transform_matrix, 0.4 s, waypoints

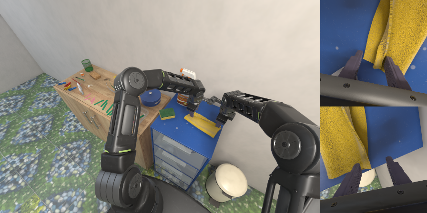R 623 -13 61, 30 -3 -95, 95 -8 30, 52. L 630 150 37, 28 -2 -96, -96 8 -28, 47. Camera 41 42 721, 56 35 -75, 53 -85 0
right matrix: 0.084 0.950 0.299 0.623 0.996 -0.080 -0.027 -0.013 -0.002 0.300 -0.954 0.061; gripper: 0.052
left matrix: -0.083 -0.956 0.280 0.630 -0.997 0.080 -0.023 0.150 0.000 -0.281 -0.960 0.037; gripper: 0.047

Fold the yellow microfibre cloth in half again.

right matrix: 0.086 0.963 0.254 0.605 0.996 -0.082 -0.023 -0.058 -0.002 0.255 -0.967 0.081
left matrix: -0.084 -0.906 0.414 0.646 -0.996 0.077 -0.035 0.144 0.000 -0.416 -0.910 0.052; gripper: 0.028
